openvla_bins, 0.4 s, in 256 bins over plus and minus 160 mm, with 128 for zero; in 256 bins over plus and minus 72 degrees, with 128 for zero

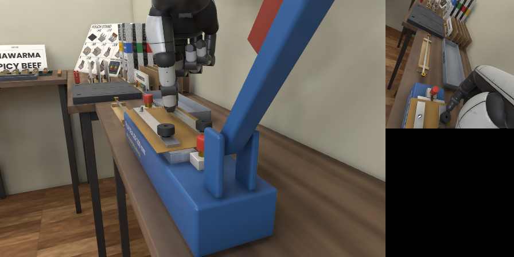R -37 -57 512, 1 95 30, 4 -30 95, 18, tips 22 39 177, 21 95 178, 9 62 102, -14 57 88, -31 56 82. Base. Camera 205, 0 -95 -31

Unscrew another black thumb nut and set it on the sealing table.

128 128 128 128 152 136 34 128 128 128 128 128 128 127 128 130 128 128 131 129 128 129 128 128 128
